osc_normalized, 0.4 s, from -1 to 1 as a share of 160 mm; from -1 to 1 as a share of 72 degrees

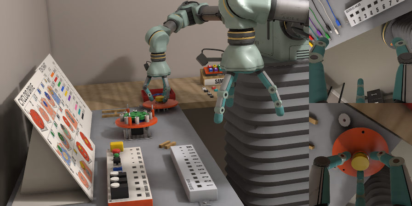R 384 -361 53, 0 0 -100, -99 15 0, 50, tips 0 -33 147, 28 16 146, -29 16 147. L 378 508 209, 0 0 -100, 0 -100 0, 142, tips 0 82 147, 71 -41 147, -71 -41 147. Base. Camera 781 1525 494, -19 -95 -23, -98 21 -6

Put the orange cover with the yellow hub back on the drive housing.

[0.000, 0.000, 0.000, 0.000, 0.000, 0.000, 0.69, 0.000, 0.065, -0.007, -0.068, -0.036, -0.012, 0.069, -0.035, -0.011, 0.000, 0.000, 0.000, 0.000, 0.000, 0.000, -1.00, 0.000, 0.000, 0.000, 0.000, 0.000, 0.000, 0.000, 0.000, 0.000, 0.000, 0.000, 0.000]
